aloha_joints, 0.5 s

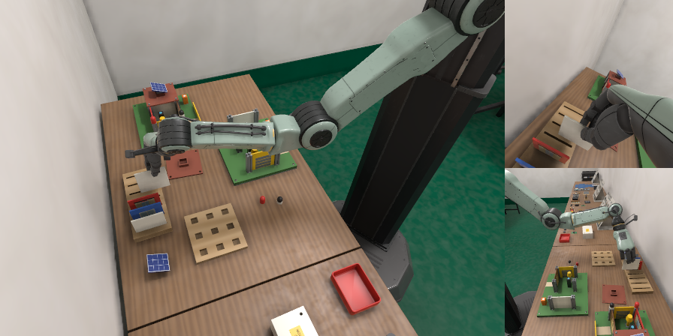R joints 37 41 63 -35 -87 85, 590 -522 938, 20 -12 -97, -51 -86 0, 0, tips 20 47 148, 31 65 150, 8 64 150, -14 50 70. Torso joints 680. Base. Camera 914 95 1675, -52 -41 -75, -63 78 1
[0.640, 0.715, 1.097, -0.616, -1.514, 1.480, 0.00, 0.020, 0.047, 0.148, 0.031, 0.065, 0.150, 0.008, 0.064, 0.150, -0.014, 0.050, 0.070, 0.680, 0.000, 0.000, 0.000]

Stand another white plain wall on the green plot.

[0.704, 0.482, 1.582, -0.613, -1.688, 1.277, 0.00, 0.021, 0.060, 0.143, 0.029, 0.058, 0.148, 0.008, 0.057, 0.147, -0.014, 0.051, 0.068, 0.680, 0.000, 0.000, 0.000]
